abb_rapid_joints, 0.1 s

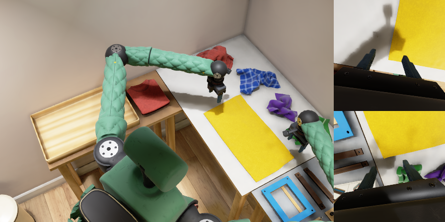R joints 89 52 -90 106 89 -89 -106, 769 -266 109, 0 0 -100, 35 94 0, 70. L joints 94 48 -97 108 -89 85 -141, 753 209 109, 0 0 -100, -35 -94 0, 70. Torso joints 591. Base. Camera -243 -413 1620, 41 41 -82, 67 -74 -4
T_ROB_R: MoveAbsJ [89.1,52.0,-90.5,105.6,89.0,-88.7,-106.0], vmax, fine, tool0;
T_ROB_R: g_MoveTo 69.8;
T_ROB_L: MoveAbsJ [94.3,48.1,-97.2,108.0,-89.1,85.1,-140.6], vmax, fine, tool0;
T_ROB_L: g_MoveTo 70.4;
Set_torso [591.2];
Set_base [0.0,0.0,0.0];

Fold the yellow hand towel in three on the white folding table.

T_ROB_R: MoveAbsJ [88.8,51.0,-90.6,105.2,88.4,-88.4,-105.6], vmax, fine, tool0;
T_ROB_L: MoveAbsJ [93.9,46.5,-97.3,109.6,-89.5,84.8,-137.2], vmax, fine, tool0;
